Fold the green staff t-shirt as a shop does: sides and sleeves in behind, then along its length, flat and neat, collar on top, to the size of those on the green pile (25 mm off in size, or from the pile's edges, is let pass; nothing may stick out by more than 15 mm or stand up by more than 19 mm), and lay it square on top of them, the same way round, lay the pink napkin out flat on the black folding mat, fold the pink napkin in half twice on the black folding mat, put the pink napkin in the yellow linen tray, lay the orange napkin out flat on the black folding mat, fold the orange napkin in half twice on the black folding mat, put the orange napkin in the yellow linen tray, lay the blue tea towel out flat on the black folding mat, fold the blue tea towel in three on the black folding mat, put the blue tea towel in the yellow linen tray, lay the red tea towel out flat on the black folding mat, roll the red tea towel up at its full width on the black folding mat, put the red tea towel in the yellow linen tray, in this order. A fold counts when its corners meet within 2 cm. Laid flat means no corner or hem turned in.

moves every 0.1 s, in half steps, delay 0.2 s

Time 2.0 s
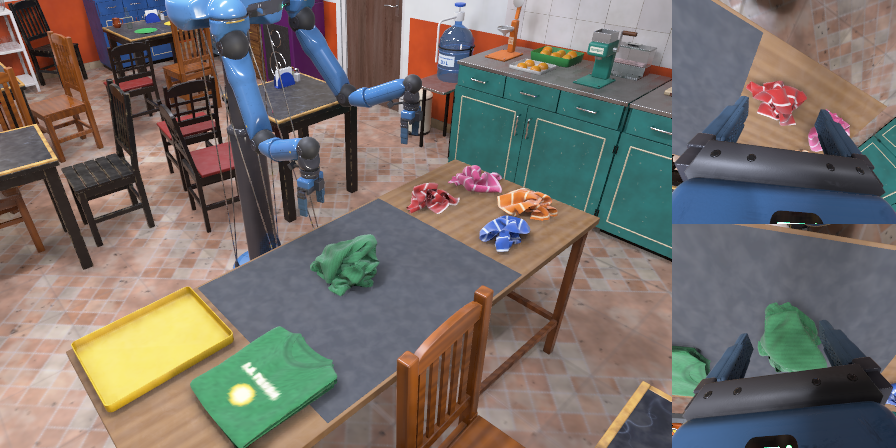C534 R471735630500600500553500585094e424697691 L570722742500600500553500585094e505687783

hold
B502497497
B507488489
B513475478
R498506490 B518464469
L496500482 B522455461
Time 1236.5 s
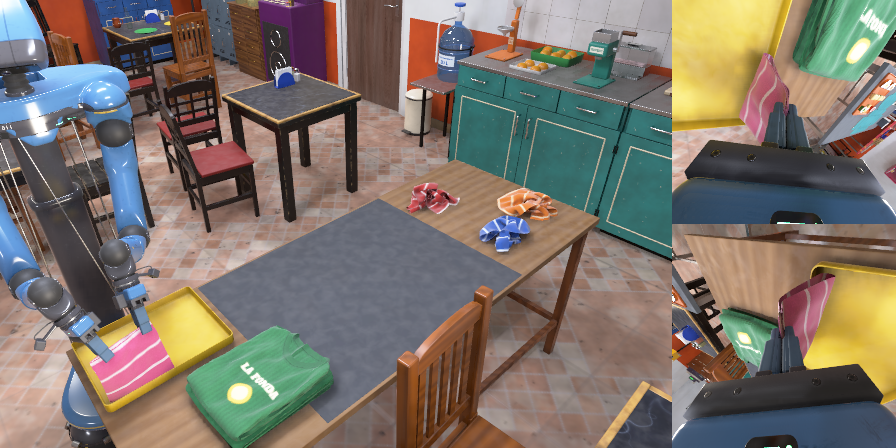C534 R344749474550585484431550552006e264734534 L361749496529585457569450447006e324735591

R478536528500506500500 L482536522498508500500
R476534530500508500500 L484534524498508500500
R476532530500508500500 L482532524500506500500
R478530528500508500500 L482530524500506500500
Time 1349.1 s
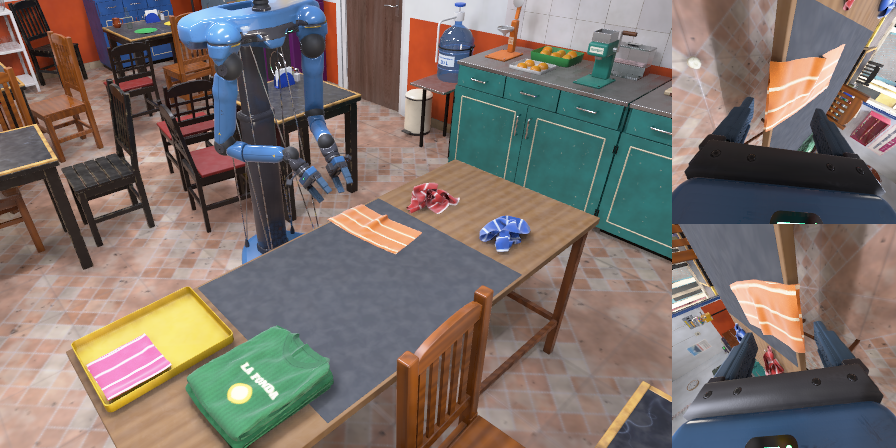C534 R479772713563563454459577548080e368734767 L501773732536563431542423452081e465734849

R502504496500500500500 L502504496500500500500 B500500500
R502504496494500494500 L502504498494500494500
R498504500488500490500 L498504502488500488500
R494508502484500488500 L494508502484500488500
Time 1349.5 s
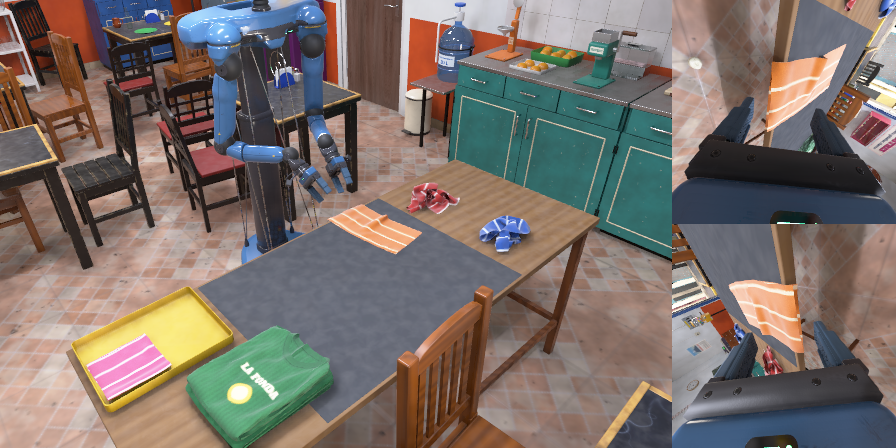C534 R479773713563562453459578548080e367734768 L501774732537563431542423452081e464734851

R494516500484500488500 L496514500484500488500
R494524498486500488500 L498522500484500486500
R496526496486500486500 L496528498484500486500
R494528498484500486500 L496530500486500488500
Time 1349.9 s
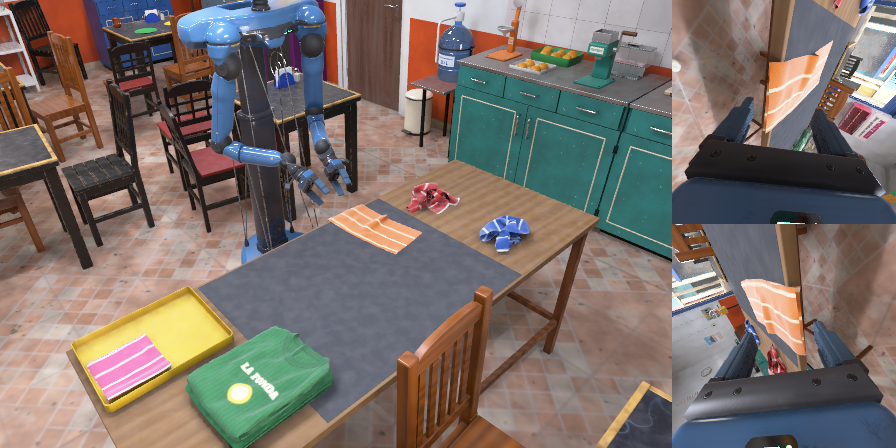C534 R478776713568550447467586539080e364733769 L500776732542551425534414461081e464733854

R494530500484500488500 L494528500486500488500
R496528502486500488500 L496524500484500486500
R498526500486500488500 L498524498484500486500
R498524498486502488500 L500524498484500488500
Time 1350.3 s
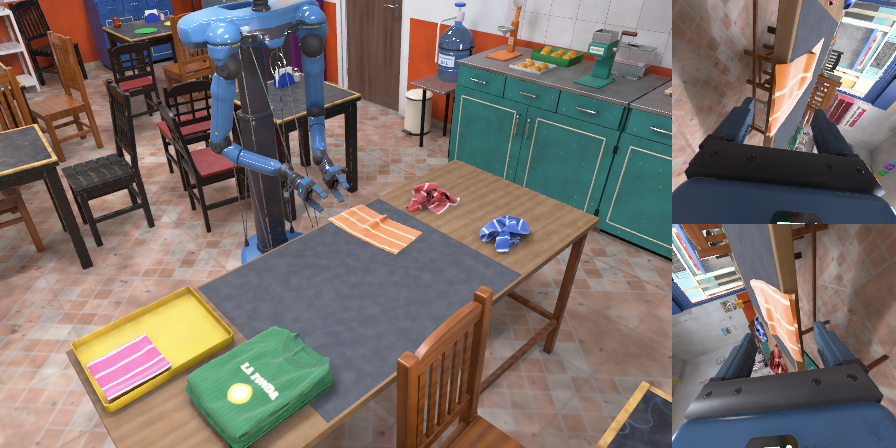C534 R477782713573537442475593529080e363733768 L499783732547537420524407471081e466733854

R500524496486502486500 L500522496484500488500
R502524496484500486500 L502522496486500488500
R502524498484498488500 L502526496486500488500
R502522498484500486500 L502524496484500486500
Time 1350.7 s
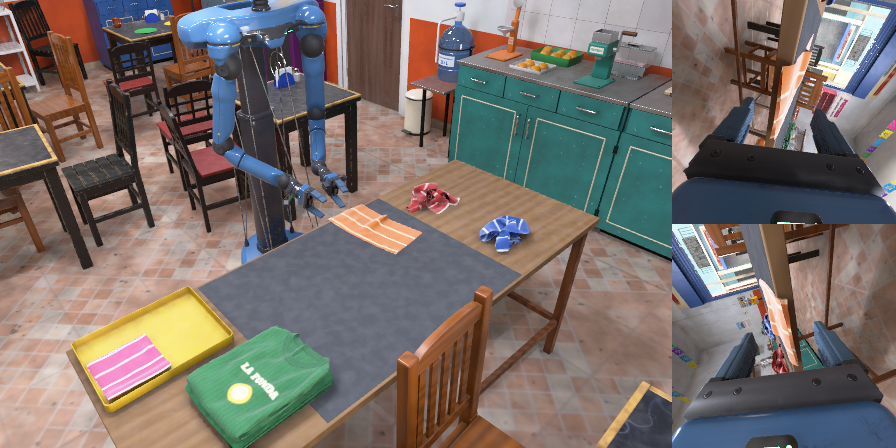C534 R477788712575523438485597518080e366734767 L499788731550523416515403482081e467734850

R502520496484500486500 L502520496484500486500
R504514498484500486500 L502514498484500488500
R502508498486500488500 L500506498484502488500
R502502500492500492500 L500502498490502492500
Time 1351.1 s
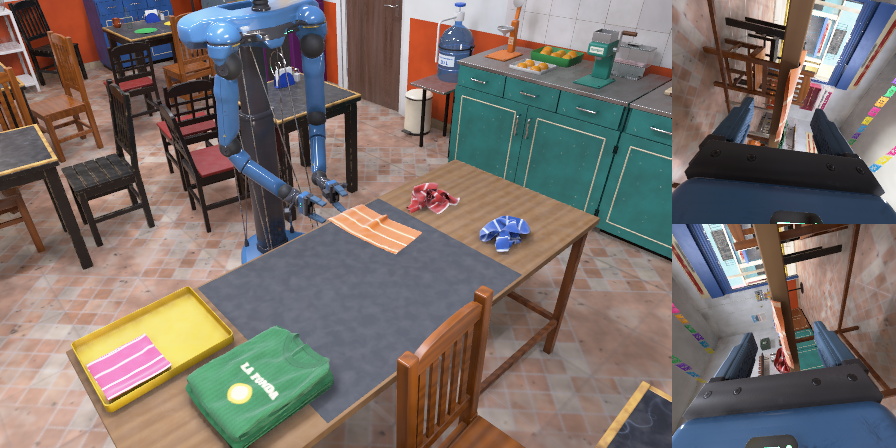C534 R477793712577508437495600506080e373735765 L500793731551508414505400494081e467735842

R500500500
hold
hold
hold
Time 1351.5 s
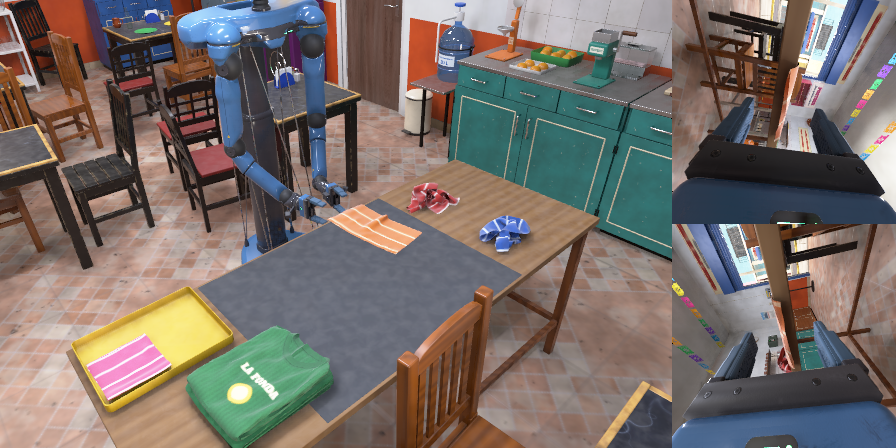C534 R478794712577500436500600501080e379736763 L500794730551500414500400500081e467736836

hold
R500500498
hold
hold
